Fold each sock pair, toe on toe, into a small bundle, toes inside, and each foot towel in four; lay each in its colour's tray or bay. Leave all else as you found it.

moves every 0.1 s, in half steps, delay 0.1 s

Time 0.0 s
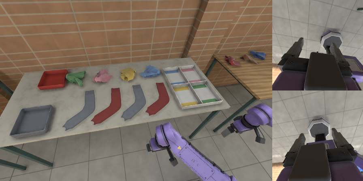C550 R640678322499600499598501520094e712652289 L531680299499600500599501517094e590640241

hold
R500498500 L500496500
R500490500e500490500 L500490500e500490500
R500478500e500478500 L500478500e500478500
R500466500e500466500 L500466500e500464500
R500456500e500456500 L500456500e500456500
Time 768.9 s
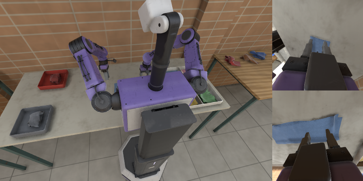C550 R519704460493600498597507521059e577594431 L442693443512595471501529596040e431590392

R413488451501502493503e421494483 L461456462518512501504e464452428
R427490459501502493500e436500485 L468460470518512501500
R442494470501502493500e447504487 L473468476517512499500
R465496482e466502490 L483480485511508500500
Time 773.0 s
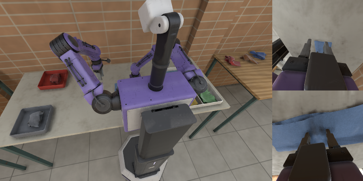C550 R503721451499600499598501519056e555604431 L434685436509598484510516598044e424581378

R500506500500500500494
hold
R500506500500500500495
hold
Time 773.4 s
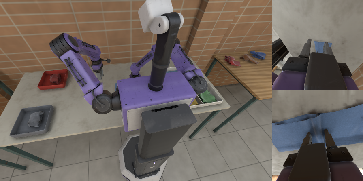C550 R503721451499600500598501519046e555604431 L434685436509598484510516598044e424581378

R502506499500500500495
hold
R502506499497500499494
hold
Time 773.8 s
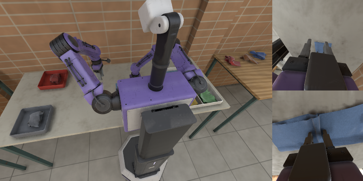C550 R503721451499600500598501518031e555604431 L434685436509598484510516598044e424581378

R500506500
R500506500500500500500
hold
hold
R500506500500500500504
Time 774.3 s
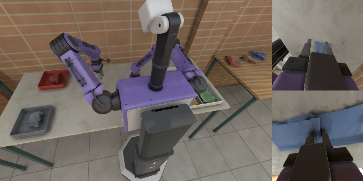C550 R503721451499600499598501518031e555605431 L434685436509598484510515598044e424581378

hold
hold
R502506499500500500497
hold
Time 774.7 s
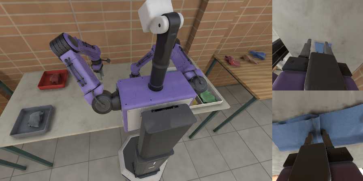C550 R503721451499600499598502518034e555604431 L434685436509598484510516598044e424581378

hold
R500506500500500500494
hold
R500506500500500500494
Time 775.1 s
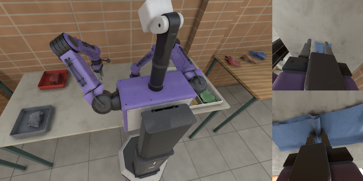C550 R503721451499600499598502518026e555604431 L434685436509598484510516598044e424581378

hold
R502506499500498500494
hold
R502506499500500500495
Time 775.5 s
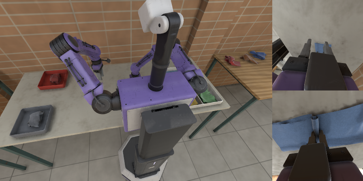C550 R503721451498600499598502519015e555604431 L434685436509598484510516598044e424581378

hold
R502504499499500498494
R502504499499500498494
R500504500499500498504e504508505
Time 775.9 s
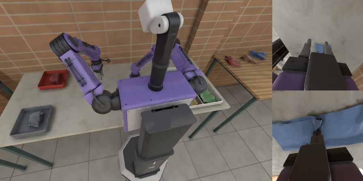C550 R503721451499600499598501518004e555604431 L434685436509598484510516598044e424581378

R500504500500500500500e504506505
hold
hold
R502504499500500500495
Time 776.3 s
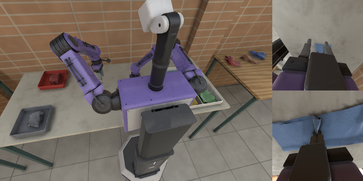C550 R503721451499600499598501518006e555605431 L434685436509598484510516598044e424581378

hold
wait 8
R500494500
R500484500
R502472499
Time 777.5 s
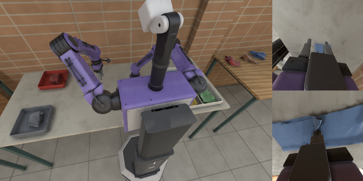C550 R503721451499600499598501519004e555604431 L434685436509598484510516598044e424581378

R502464499
R503458497
R502454499
R502452499
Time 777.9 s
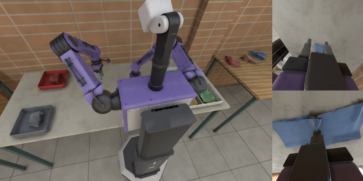C550 R503716451499600500598501518004e557600430 L434685436509598483510516598044e424581378

R501450502
R501444502
R498438501e525472492
R498432501
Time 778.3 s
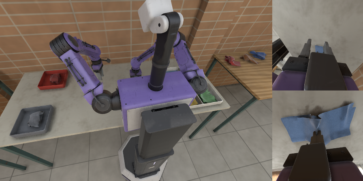C550 R503707451499600500598502518004e560595428 L434685436509598483510516598044e424581378

R499430503
R499424503
R501420502
R499416498
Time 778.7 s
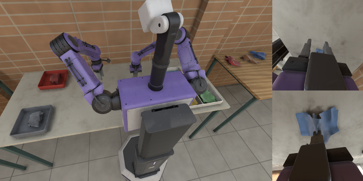C550 R503695452499600500598502518004e565589426 L434685436509598483510516598044e424581378

R499416498e527468480
R498420496
R498426496
R501432497
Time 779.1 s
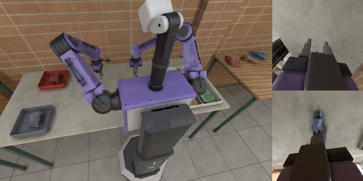C550 R503678451498600500598502518004e570581421 L434685436509598483510516598044e424581378

R501436497
R504444498
R502454499
R502470499
